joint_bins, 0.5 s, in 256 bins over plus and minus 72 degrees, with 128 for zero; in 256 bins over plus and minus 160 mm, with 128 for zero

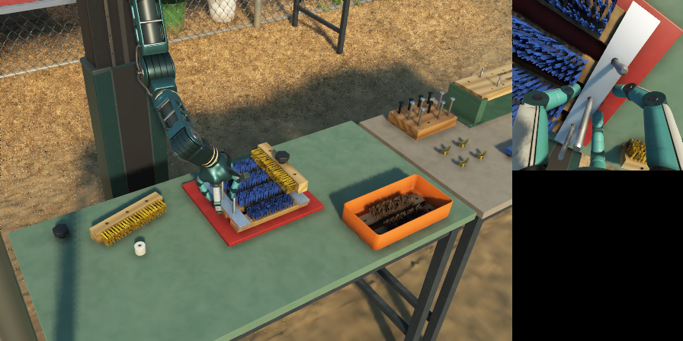R joints 12 15 64 45 -88 76, 455 13 43, 2 9 -100, -7 -99 -9, 50, tips 0 -39 152, 30 17 152, -24 14 149. Torso joints 835. Base. Camera 1438 -613 1044, -63 48 -61, 58 81 4

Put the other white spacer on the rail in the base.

128 128 128 128 128 128 111 128 129 128 127 128 128 128 128 128 128 128 128 128
